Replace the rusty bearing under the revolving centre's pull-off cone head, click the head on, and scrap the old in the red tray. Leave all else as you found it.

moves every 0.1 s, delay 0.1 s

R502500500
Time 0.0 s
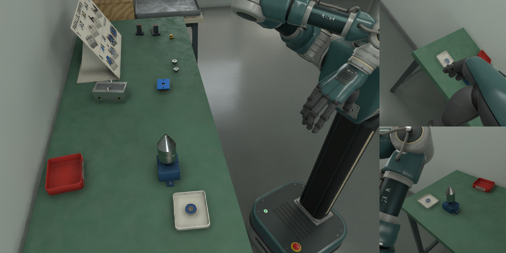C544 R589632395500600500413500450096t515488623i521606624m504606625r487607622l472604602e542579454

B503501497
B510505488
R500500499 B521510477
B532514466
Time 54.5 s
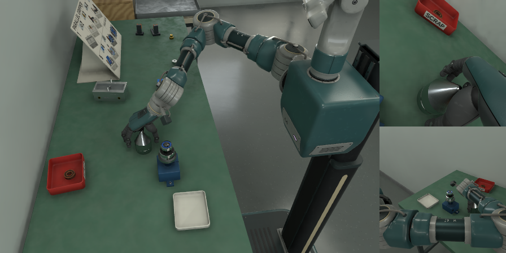C544 R458696437500600500401500487076t515502624i524593626m506592625r490541566l479539560e516628514

R502500498t500503500i500497500m500496500
hold
Ri500497500
R501499499t500502500i500501500
Rt500508500i500499500m500496500r500500499l500500499
Rt500503500i500497500m500497500r500500501l499500500
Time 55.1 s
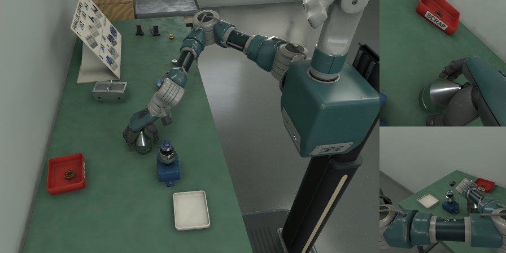C544 R459696436500600500401500487069t515506624i524590626m506588625r490541566l479539560e516628514

Rt500506500i500491500m500493500l500500501
Rt500510500i500490500m500489500r500500501l500500501
Rt500511500i500490500m500488500
Rt500501500i500489500m501500500
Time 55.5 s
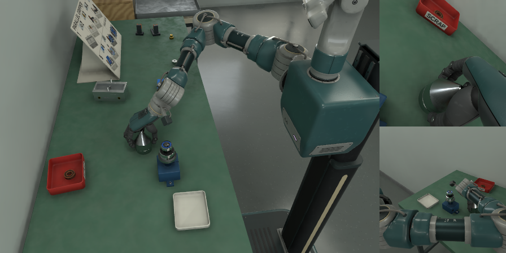C544 R458696436500600500401500487052t515514625i524580626m506580626r490541566l479539560e516628514

Rt500505499i499497499m500496498l500500499
Rt501521496i499492498m500489496r500500497l501500498
Rt503536491i498485497m499482495l501500497
Rt503538489i498482497m500481495r500500497
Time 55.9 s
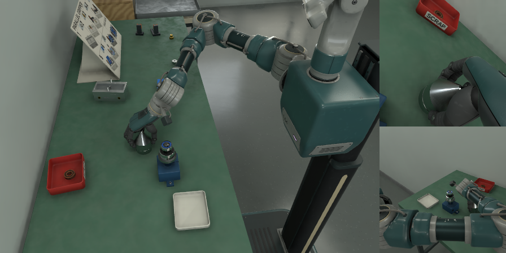C544 R459696436500600500401500487049t515515624i524579625m506580625r490540564l479539558e516628514

Rt503539488i498480496m500478494r500500497l501500497
Rr500500497
Rr500500497l500500498
Rr500500497l500500498
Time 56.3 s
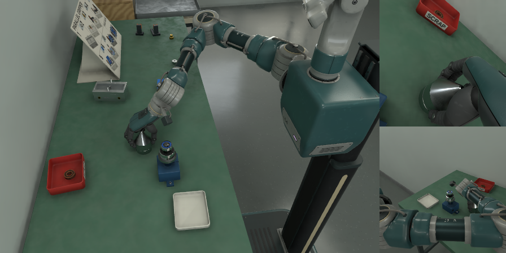C544 R459696436500600500401500487049t515516624i524579625m506580625r490540560l479539555e516628514

hold
Rr500501497l500501498
hold
R501496499
R502492499r499501499l500501499
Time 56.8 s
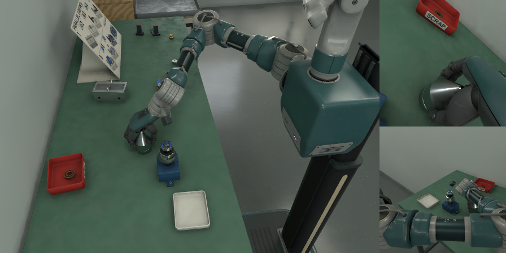C544 R459696437500600500401501487049t515516624i524579625m506580625r490541557l479540552e516628514

R501487499
R500482499
R500478500r500501499l500501499e503489503
R500472500
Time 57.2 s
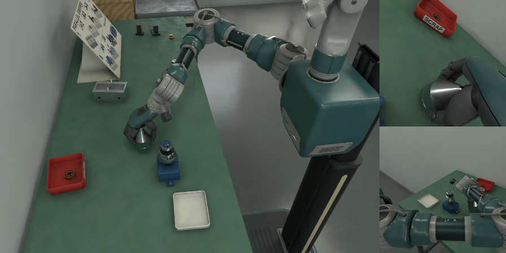C544 R458690437500600500401500487049t515516624i524579625m506580625r490542557l478541551e517626515

R501469500
R501468500
R501467500
R501465499e503486501
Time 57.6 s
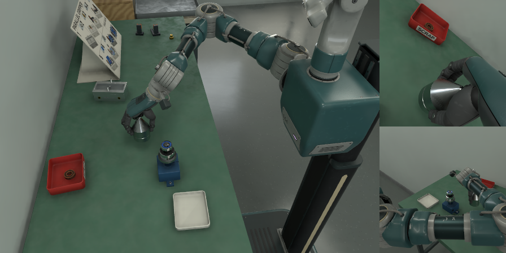C544 R458678437500600500401500487049t515516624i524579625m506580625r490542556l478542551e518621516

R501465498
R501465498
R502467498
R503469498
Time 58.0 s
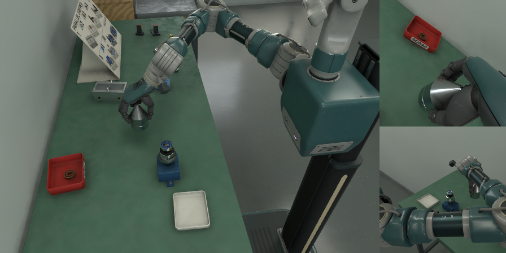C544 R459662437500600500401500487049t515516624i524579625m506580625r490542556l478542551e519616516

R507473494e501488498
R512478489
R516486483
R519492479
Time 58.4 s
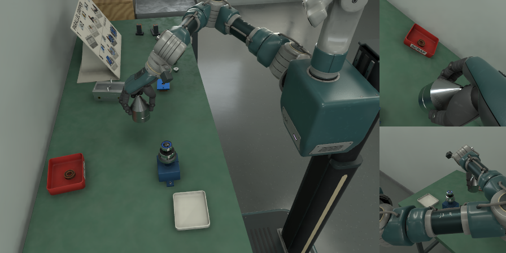C544 R464655432500600500401500487049t515516624i524579625m506580625r490542556l478542551e518611514

R522496477
R524496475e491491487
R524496475
R523497475
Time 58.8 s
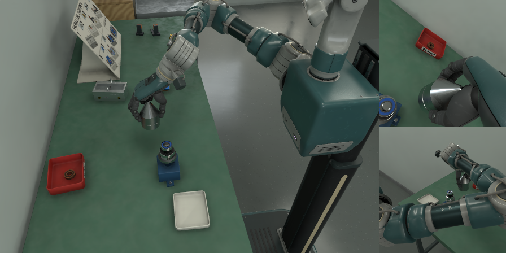C544 R472655423500600500401500487049t515516624i524579625m506580625r490542556l478542551e514608508

R521498476
R519499479
R516501482
R513503486e494497489
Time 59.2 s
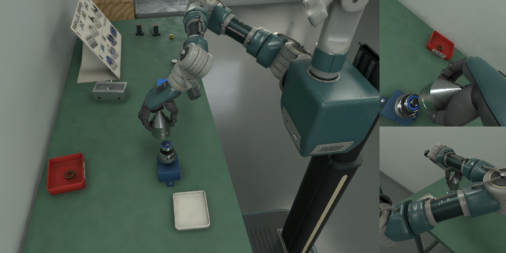C544 R480655414500600500401500487049t515516624i524579625m506580625r490542556l478542551e509605500

R509505491
R506507494
R503507497
R502505498
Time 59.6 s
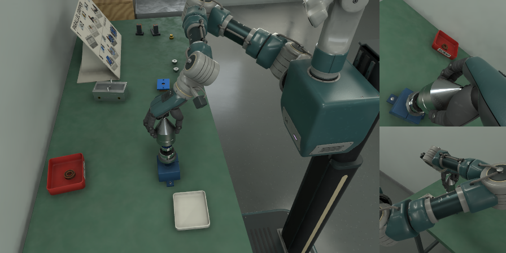C544 R482659411500600500401500487049t515516624i524579625m506580625r490542556l478542551e508606498

R501502499
hold
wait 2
R502499499
R502501498501500500500
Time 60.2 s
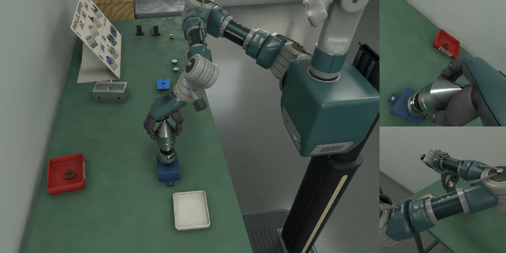C544 R482661411500600500401500487049t515516624i524579625m506580625r490542556l478542551e507607498

R502504498502500500500
R501505498502500501500
R501506498502500501500
R502507498
